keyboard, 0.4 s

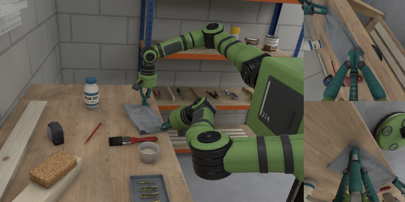R 8 520 1075, 0 100 0, 100 0 6, 4. L 87 519 871, -47 67 58, 82 57 1, 3. Camera 538, 3 43 90, 100 -7 0

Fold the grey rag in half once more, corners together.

R> x3 L> a1 x3
